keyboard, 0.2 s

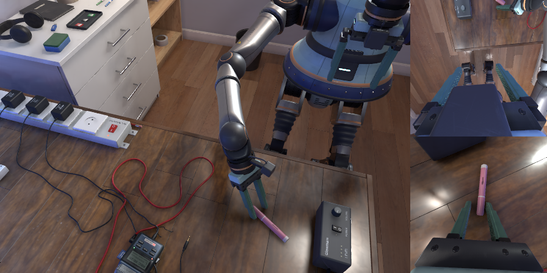R 139 711 370, 33 87 -38, -75 0 -66, 34. L 327 400 526, 0 100 0, -95 0 31, 80. Camera 729, 0 75 66, 100 0 0

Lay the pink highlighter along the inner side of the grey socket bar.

R> a2 s1 x32
